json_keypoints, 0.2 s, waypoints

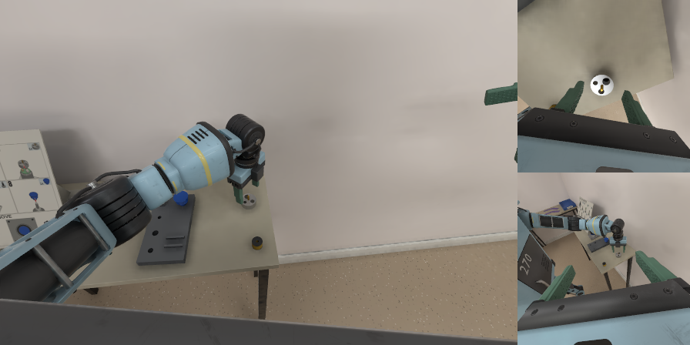R 365 -284 434, 24 88 -41, 97 -24 4, 110. L 546 69 55, -1 0 -100, 87 -50 -1, 69. Base. Head 4 46. Camera 96 6 601, 69 5 -72, 7 -100 0
{"right": {"points": [336.2, -390.2, 483.1, 301.7, -268.6, 431.6, 427.7, -300.4, 436.2]}, "left": {"points": [546.8, 69.0, 174.6, 584.7, 46.9, 54.3, 507.2, 91.7, 55.0]}, "base": [0.0, 0.0, 0.000], "head": [0.070, 0.802]}

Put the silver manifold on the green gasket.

{"right": {"points": [335.5, -390.0, 483.5, 301.0, -268.5, 432.0, 427.0, -300.2, 436.7]}, "left": {"points": [542.1, 68.7, 153.9, 580.9, 46.8, 33.9, 502.9, 90.5, 34.0]}, "base": [0.4, -0.4, 0.000], "head": [0.066, 0.798]}
